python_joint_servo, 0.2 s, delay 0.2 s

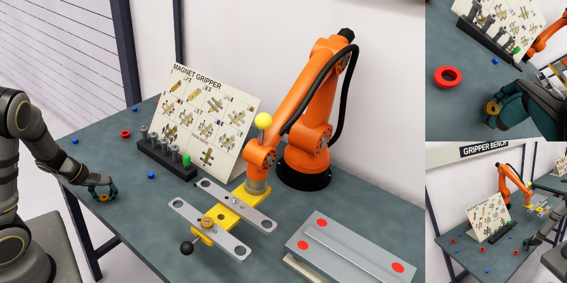R joints -16 16 42 140 -78 47 138, 307 205 14, 0 0 -100, 96 -27 0, 22, tips 13 20 104, 18 55 106, 3 54 105. Torso joints 553. Base. Camera 204 -597 782, 42 68 -60, 86 -52 1
arm.servo_j([-0.276, 0.285, 0.732, 2.451, -1.368, 0.813, 2.405])
arm.gripper.move(0.022)
arm.move_thumb(0.013, 0.020, 0.104)
arm.move_index(0.018, 0.055, 0.106)
arm.move_middle(0.003, 0.054, 0.105)
torso.move(0.553)
base.move(0.000, 0.000, 0.000)

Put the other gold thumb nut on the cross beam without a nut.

arm.servo_j([-0.260, 0.240, 0.749, 2.451, -1.311, 0.802, 2.350])
arm.gripper.move(0.007)
arm.move_thumb(0.015, 0.034, 0.101)
arm.move_index(0.017, 0.044, 0.103)
arm.move_middle(0.003, 0.051, 0.104)
